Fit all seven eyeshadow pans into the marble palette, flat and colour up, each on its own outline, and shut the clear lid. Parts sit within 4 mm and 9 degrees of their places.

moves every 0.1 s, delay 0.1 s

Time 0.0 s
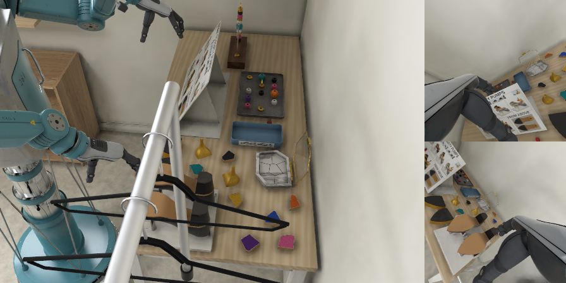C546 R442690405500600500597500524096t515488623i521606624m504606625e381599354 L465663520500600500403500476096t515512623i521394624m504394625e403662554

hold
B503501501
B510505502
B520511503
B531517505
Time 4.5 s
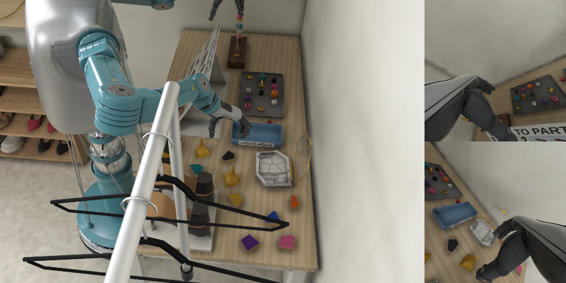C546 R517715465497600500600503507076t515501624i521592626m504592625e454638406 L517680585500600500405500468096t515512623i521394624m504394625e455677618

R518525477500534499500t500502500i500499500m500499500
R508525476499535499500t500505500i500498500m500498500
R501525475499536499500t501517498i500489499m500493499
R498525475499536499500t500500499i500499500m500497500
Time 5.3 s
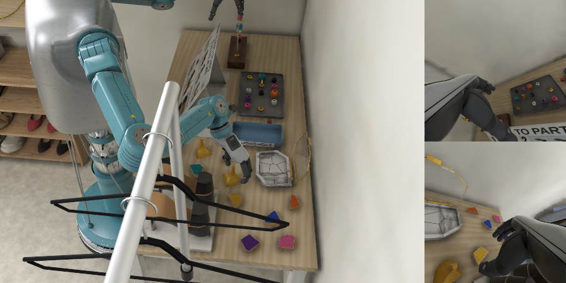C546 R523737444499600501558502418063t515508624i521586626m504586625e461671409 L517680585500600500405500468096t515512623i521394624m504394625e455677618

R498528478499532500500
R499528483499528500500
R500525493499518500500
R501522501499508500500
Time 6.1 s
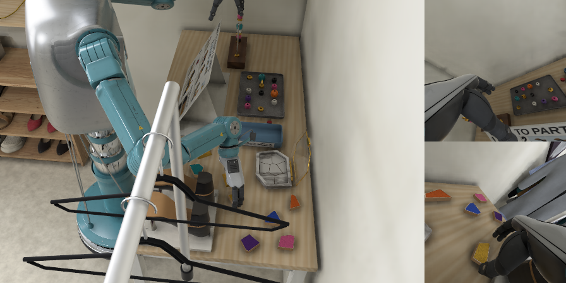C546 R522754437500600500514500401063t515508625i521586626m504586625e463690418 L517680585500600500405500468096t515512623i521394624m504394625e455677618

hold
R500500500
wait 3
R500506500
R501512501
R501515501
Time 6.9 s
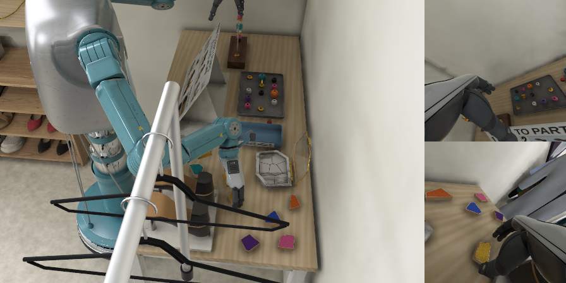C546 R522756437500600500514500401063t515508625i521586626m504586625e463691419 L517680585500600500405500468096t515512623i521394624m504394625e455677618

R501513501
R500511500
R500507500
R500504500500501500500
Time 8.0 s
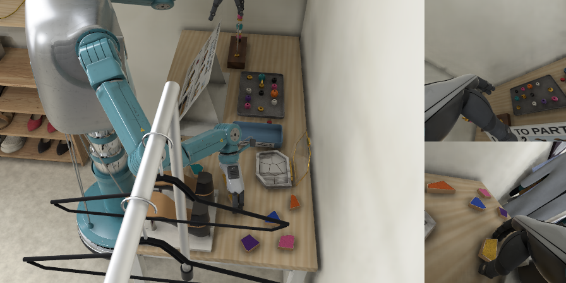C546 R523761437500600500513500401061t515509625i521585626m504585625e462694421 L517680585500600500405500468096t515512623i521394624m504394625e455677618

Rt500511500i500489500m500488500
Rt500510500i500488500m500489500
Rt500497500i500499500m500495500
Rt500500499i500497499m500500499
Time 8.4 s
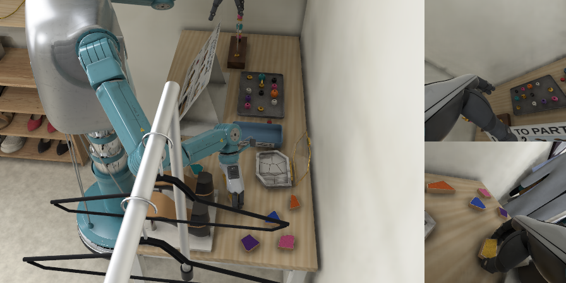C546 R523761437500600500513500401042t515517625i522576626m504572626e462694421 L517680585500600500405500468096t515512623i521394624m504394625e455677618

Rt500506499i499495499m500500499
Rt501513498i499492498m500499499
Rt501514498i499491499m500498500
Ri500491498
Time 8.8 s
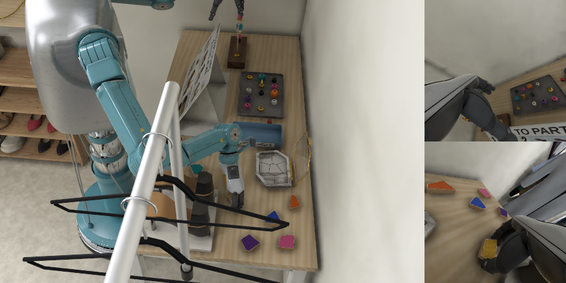C546 R523761437500600500513500401042t515517624i521575626m504572625e462694421 L517680585500600500405500468096t515512623i521394624m504394625e455677618

R500499500i500490498m501497499
R500492500
R500483499
R500473496
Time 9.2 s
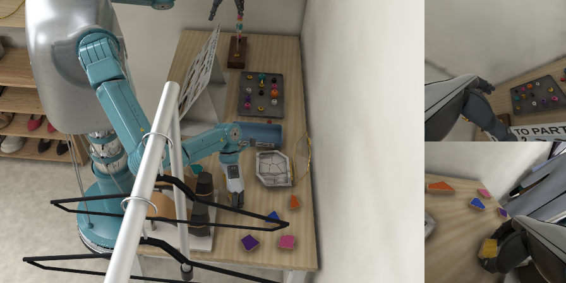C546 R523759437500600500513500401041t515517624i522575625m504571625e463692420 L517680585500600500405500468096t515512623i521394624m504394625e455677618

R503469495500502500500e504483492
R517475502500507500500
R532485512500511500500
R541494520500514501500
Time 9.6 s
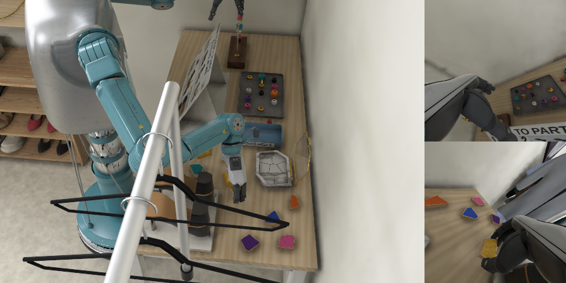C546 R525749436500600500509500400041t515517624i522575625m504571625e465689419 L517679585500600500405500468096t515512623i521394624m504394625e455677618

R542498524500515500500
R535500531500515500500
R527501537499516500500e534499550
R518501544499516499500e533487543
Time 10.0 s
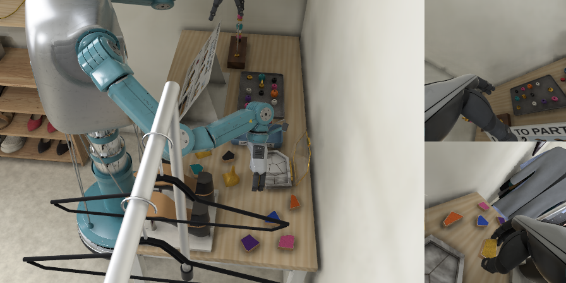C546 R543747449499600501484501401041t515517624i522575625m504571625e484695445 L517680585500600500405500468096t515512623i521394624m504394625e455677618

R511500545499515499500e528482537
R506504541500513499500e520489537
R504510534500511500500e513497538
R502516521500507500500e506501529
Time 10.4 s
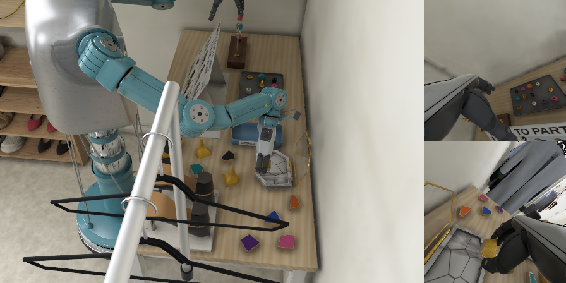C546 R548749467500600500464500407041t515517624i522575625m504571625e493690462 L517680585500600500405500468096t515512623i521394624m504394625e455677618

R501518508
R500514500
R500508499
hold
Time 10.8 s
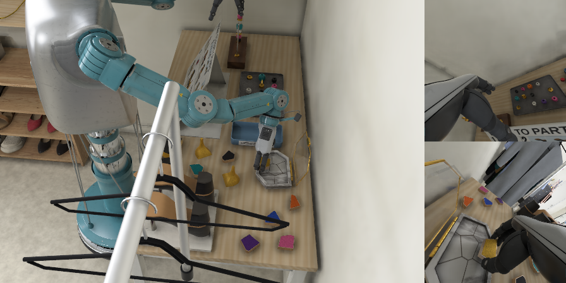C546 R548755470500600500460500408041t515517624i522575625m504571625e493691466 L517680585500600500405500468096t515512623i521394624m504394625e455677618

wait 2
R500500500
hold
Rt502513498m500498500
hold
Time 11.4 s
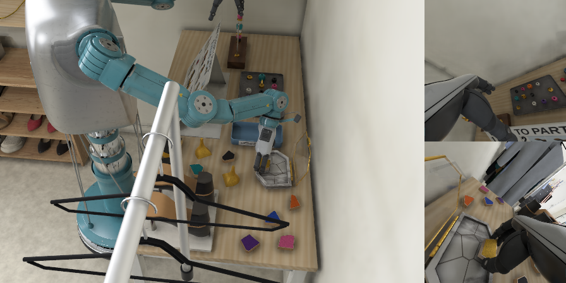C546 R548755470500600500460500408041t515517624i522575625m504571625e493691467 L517680585500600500405500468096t515512623i521394624m504394625e455677618

hold
R500500500500500499500
R501501501501501498500
R501501500501501498500
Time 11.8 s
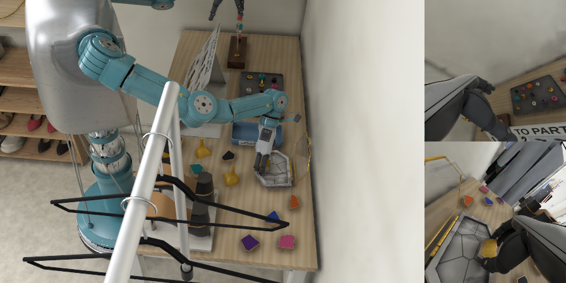C546 R548755470500600500460500408040t516517624i522575625m504571625e493691466 L517680585500600500405500468096t515512623i521394624m504394625e455677618

R501501500
R500502500500500499500
R499503500
R499503500
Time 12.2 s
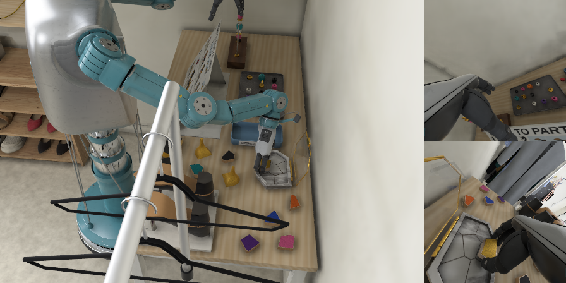C546 R548756471503600501459502409040t516517624i522575625m504571625e493692466 L517680585500600500405500468096t515512623i521394624m504394625e455677618

R499503500
hold
hold
hold
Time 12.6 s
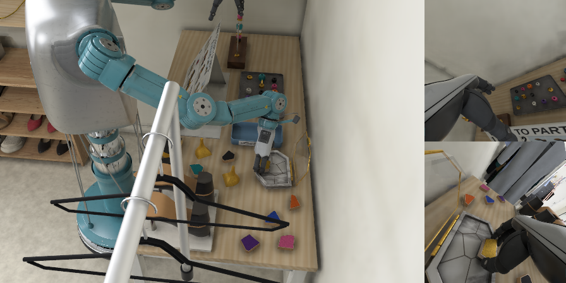C546 R548757471503600501459502409040t516517624i522575625m504571625e493692466 L517680585500600500405500468096t515512623i521394624m504394625e455677618

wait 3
Rt500506500i499495500m500499500
Rt500499500i500499500m500499500
Ri500501500m500501500
Rt500499500i500502500m500502500
Rt500499500i500502500m500503500
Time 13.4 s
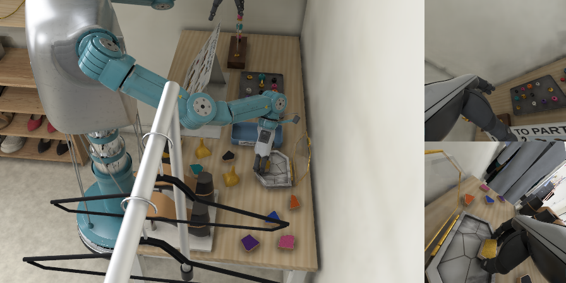C546 R548757471503600501459502409044t516515624i522577626m504572625e493692466 L517680585500600500405500468096t515512623i521394624m504394625e455677618

Rt500498500i500503500m500504500
Rt500496500i500505500m500510500
Rt500497500i499503500m500508500
Rt500499500
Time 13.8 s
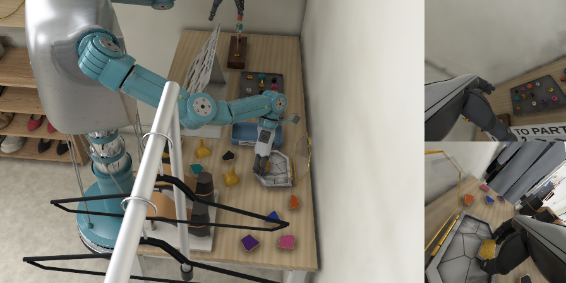C546 R548757471503600501459502409053t516512624i522581626m504580625e493692466 L517680585500600500405500468096t515512623i521394624m504394625e455677618

Rm500502500
hold
Rm501501500
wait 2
R500492500
R500483499500498500500
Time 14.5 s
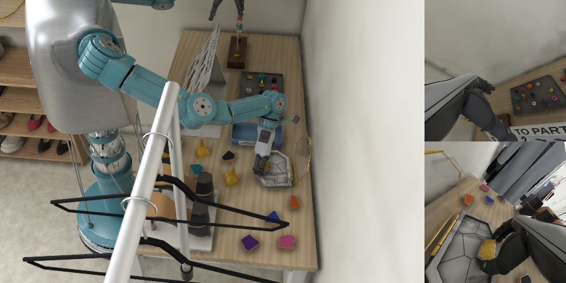C546 R548756471503600501459502409054t516512624i521581626m505582625e493692465 L517680585500600500405500468096t515512623i521394624m504394625e455677618

R503478493500491500500
R506478487500483501500m499499500
R509485480500475501500
R511493476500468501500
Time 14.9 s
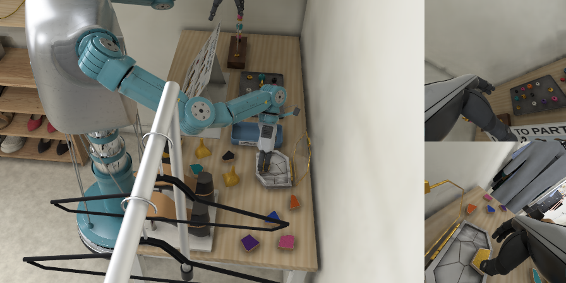C546 R550748467502600501476502403054t516512624i521581626m504582625e492690458 L517680585500600500405500468096t515512623i521394624m504394625e455677618

R512498475500465500500
R512499474500465500500
R512500474500466500500e486487463
R512500475499466500500
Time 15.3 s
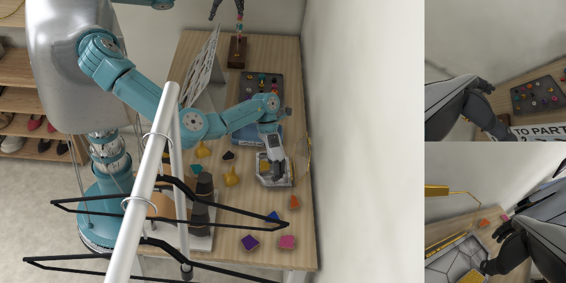C546 R555747456501600501526501404054t516512624i521581626m504581625e487688443 L517680585500600500405500468096t515512623i521394624m504394625e455677618

R512500475499465500500
R512500474500465500500
R513500473500466500500
R513501474500466500500
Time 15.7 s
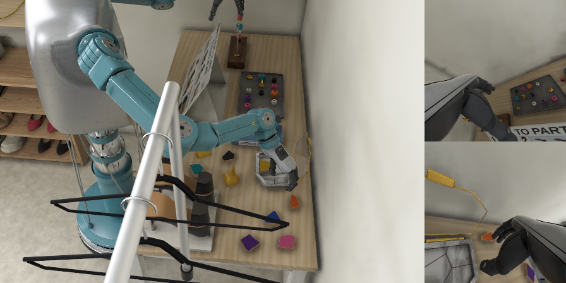C546 R560747445500600500570500429054t516512624i521581626m504581625e481682429 L517680585500600500405500468096t515512623i521394624m504394625e455677618

R515504476500469500500
R517508478501473499500
R517512484501484499500
R515514491500494499500
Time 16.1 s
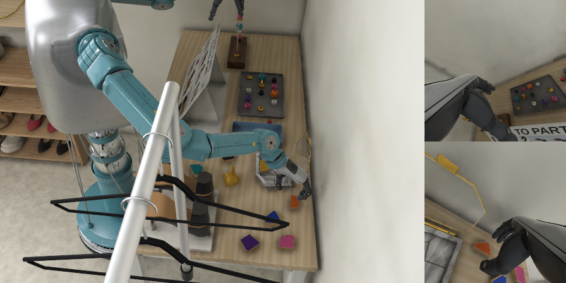C546 R567750435500600500594500465054t516512624i521581626m504581625e477678423 L517680585500600500405500468096t515512623i521394624m504394625e455677618

R511512497
R506507498
R502503499500500500500
hold
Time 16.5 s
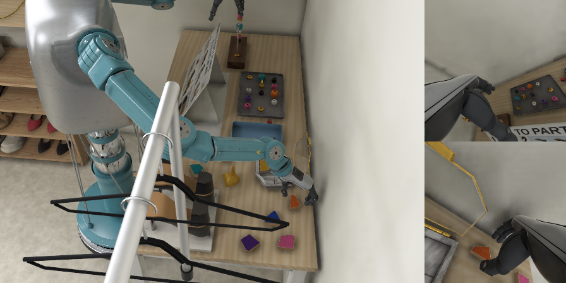C546 R570754434500600500595500467054t516512624i521581626m504581625e480681427 L517680585500600500405500468096t515512623i521394624m504394625e455677618

hold
hold
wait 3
R500506500t500505500i500495500m500495500
R499512500
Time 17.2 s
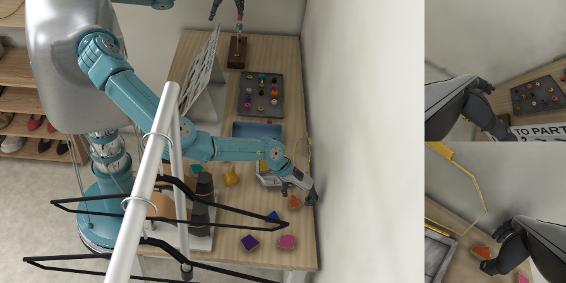C546 R571754434500600500594500467053t516513624i521581626m504581625e480681427 L517680585500600500405500468096t515512623i521394624m504394625e455677618

R499515501t500501500i500499500m501500500
R500514500500501500500t500505499i500497499m500499500
R500511500t499501500i500499500m500499500
R500507500t500503500i500497500
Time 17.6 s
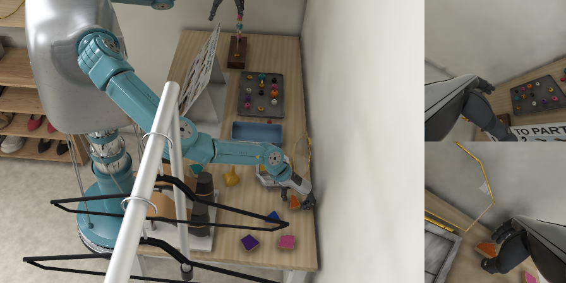C546 R570760434500600500594500467044t516518624i521576625m504577625e481685430 L517680585500600500405500468096t515512623i521394624m504394625e455677618

R500504500t500507500i500494500m500497500
Rt500499500i499500500m500499500
Rt500498500i500502500
Ri500503500
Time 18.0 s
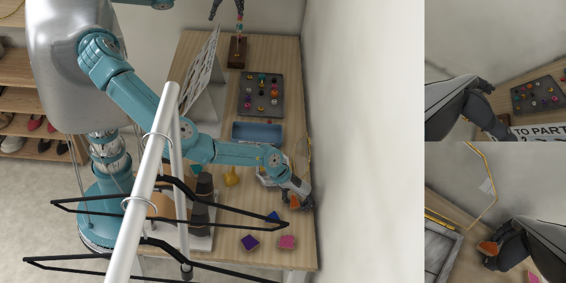C546 R570761434500600500594500466041t515519624i521575625m504575625e481685431 L517680585500600500405500468096t515512623i521394624m504394625e455677618

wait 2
Rt500506500i500494500m500495500
Rt500511500i500489500m500489500
Rt500512500i500488500m500488500
Rt500511500i500487500m500488500
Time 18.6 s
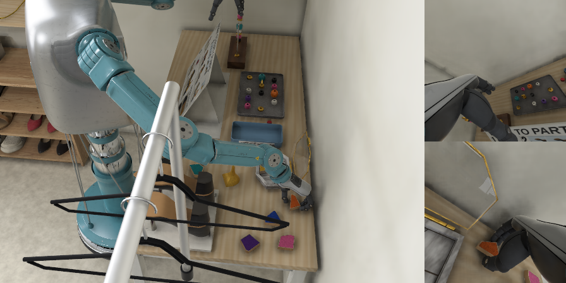C546 R570761434500600500594500466033t515523624i521571626m504571625e481685431 L517680585500600500405500468096t515512623i521394624m504394625e455677618

Rt499500500i500499500m500499500
R500500500t500504498i500497498
Rt501510497i499496498m500500499
Rt501512497i499493498m500498499
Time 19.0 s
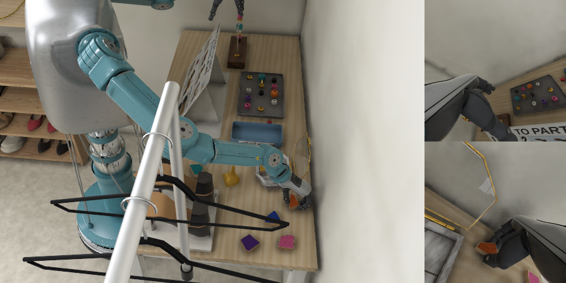C546 R570761434500600500594500466024t515526624i521565625m504566625e481685431 L517680585500600500405500468096t515512623i521394624m504394625e455677618

hold
Rt501509498i500492498m501496499
hold
hold
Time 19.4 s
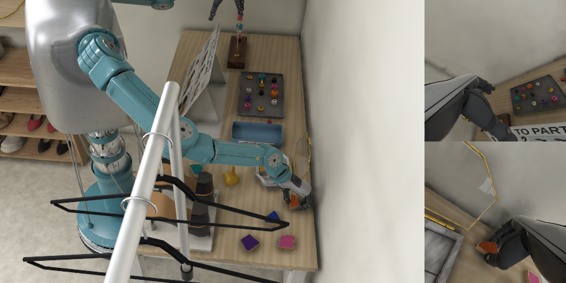C546 R570761434500600500594500466023t515528624i521566626m504566625e481685431 L517680585500600500405500468096t515512623i521394624m504394625e455677618

R499491501
R498481503e497487488
R492472506
R484470510500498500500
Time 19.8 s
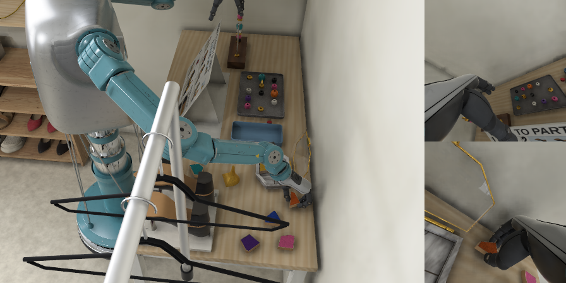C546 R570756435500600500594500466022t516528624i522565626m504565626e479681426 L517680585500600500405500468096t515512623i521394624m504394625e455677618

R470476509500494500500t501511497i499492497m500496498
R456485506500489500500i499491497
R449494503501486500500
R448501501501486501500i499492498
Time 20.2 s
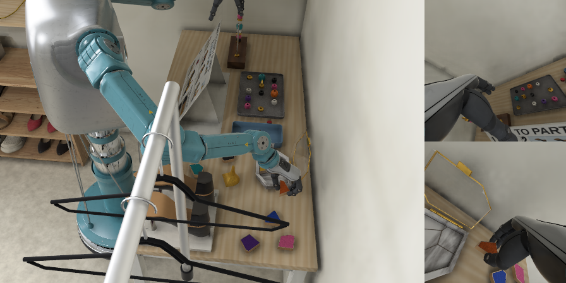C546 R558748438501600499597499474022t516527624i521565625m504565625e471674416 L517680585500600500405500468096t515512623i521394624m504394625e455677618

R457513501500488501500
R470523501500491501500
R484527500501495501500
R495524499
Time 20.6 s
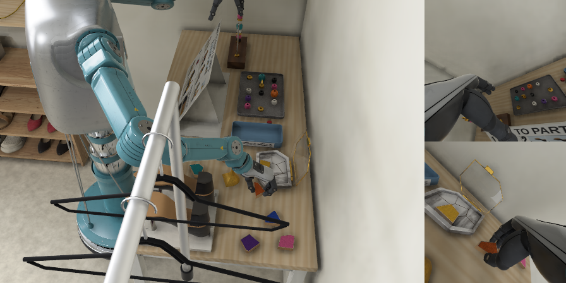C546 R539753438501600499600499492022t516527624i521565625m504565625e462666409 L517680585500600500405500468096t515512623i521394624m504394625e455677618

R499517500
R500509500
R500503500
hold
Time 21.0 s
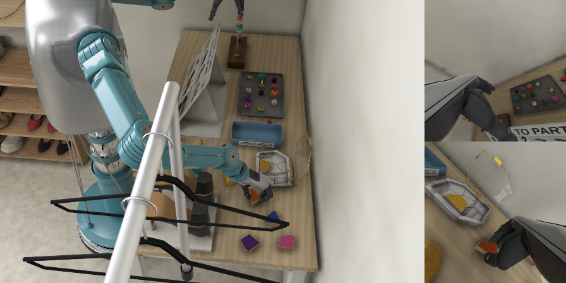C546 R539760438500600500600500493022t516527624i521565625m504565625e463669410 L517680585500600500405500468096t515512623i521394624m504394625e455677618

hold
hold
R500501500
R500503500
R500505500
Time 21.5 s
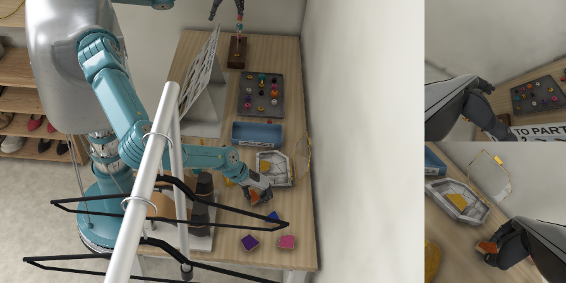C546 R539760438500600500600500493022t516527624i521565625m504565625e463669410 L517680585500600500405500468096t515512623i521394624m504394625e455677618

R500505500
R500504500
hold
hold
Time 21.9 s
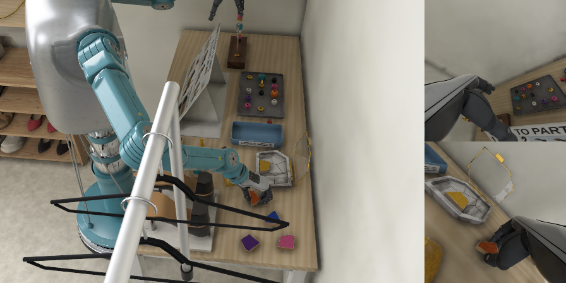C546 R539762438500600500600500493024t515527624i522566626m504565625e463671410 L517680585500600500405500468096t515512623i521394624m504394625e455677618

Rt500509498i500494498m500498499
Rt500503500i500498500m500499500
Rt500499500i500501500m500501500
Rt500499500i500501500m500501500
Rt500498500i500502500m500502500
Rt500498500i500502500m500503500
Rt500494500i500507500m500507500
Rt500489500i500512500m500512500
Rt500485500i500515500m500515500
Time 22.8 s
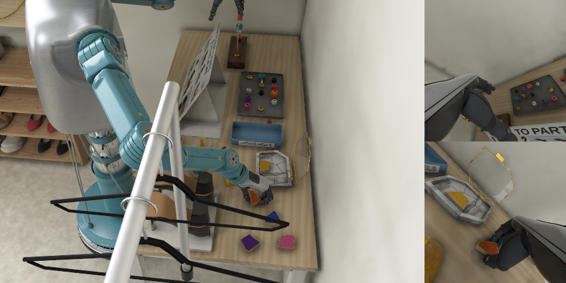C546 R539762438500600500600500493033t515522624i522571626m504571625e463671410 L517680585500600500405500468096t515512623i521394624m504394625e455677618

Rt500483500i499517500m500517500
hold
Rm501507500
hold
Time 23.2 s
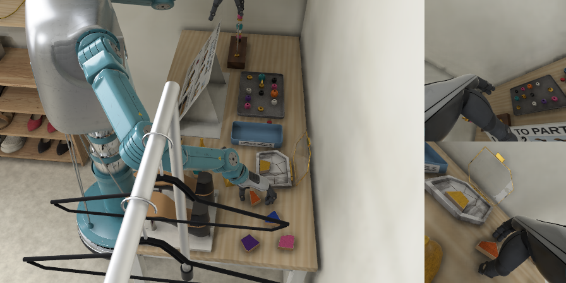C546 R539762438500600500600500493069t515505624i521589626m504589625e463671410 L517680585500600500405500468096t515512623i521394624m504394625e455677618

hold
Rm500501500
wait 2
R500492500
R500482501
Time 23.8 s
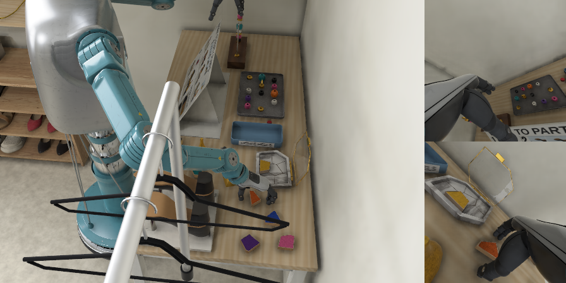C546 R539762438500600500600500493072t515503624i521590626m504591625e463671410 L517680585500600500405500468096t515512623i521394624m504394625e455677618

R500473501500504500500
R500469500500510500500
R499475500500520500500
R498485501500529500500
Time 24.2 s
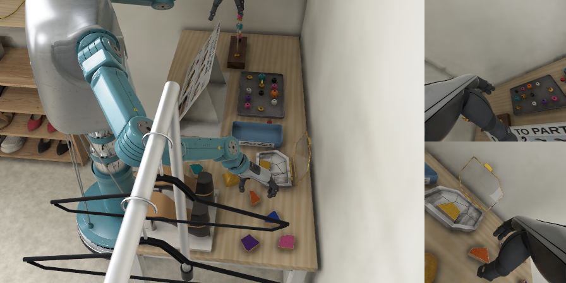C546 R539750438500600500598500482072t515503624i521590626m504591625e462665408 L517680585500600500405500468096t515512623i521394624m504394625e455677618

R499492502500533500500
R499495502500534501500
R498498502500534501500e515517513
R497500502499533500500
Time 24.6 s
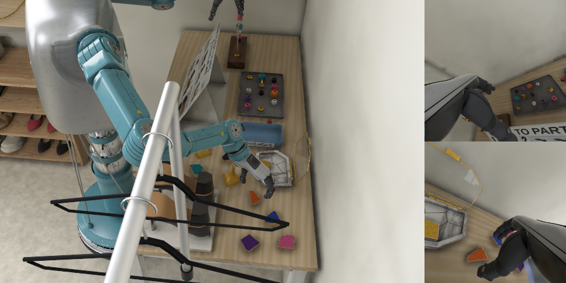C546 R538747439500600501579500438072t515503624i521590626m504591625e465669411 L517680585500600500405500468096t515512623i521394624m504394625e455677618

R498501502499533500500
R498503502500533501500
R498505502500531501500
R498507501499526500500
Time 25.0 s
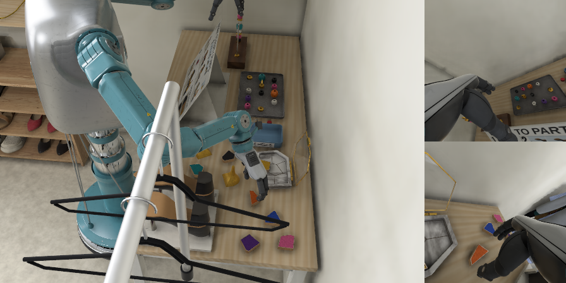C546 R537748440500600501536501407072t515503624i521590626m504591625e473679419 L517680585500600500405500468096t515512623i521394624m504394625e455677618

R499512501499518500500
R500516501499510500500
R500513500500504500500
R500508500
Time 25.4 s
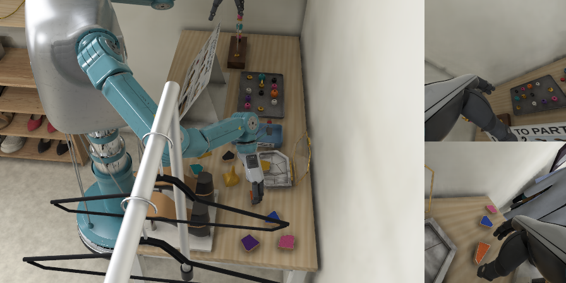C546 R537753440500600500518500402072t515503624i521590626m504591625e475683424 L517680585500600500405500468096t515512623i521394624m504394625e455677618

hold
hold
hold
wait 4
R500506500
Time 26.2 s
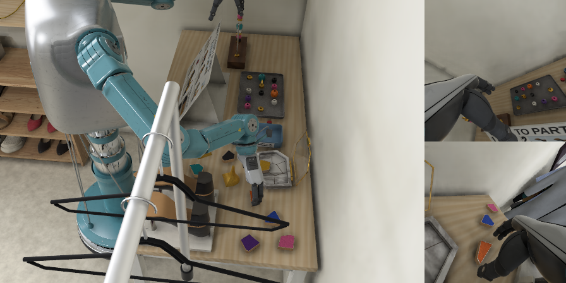C546 R537754440500600500518500402072t515503624i521590626m504591625e475684424 L517680585500600500405500468096t515512623i521394624m504394625e455677618

R499512499
R499515499e502503503
R500513500
R501510500
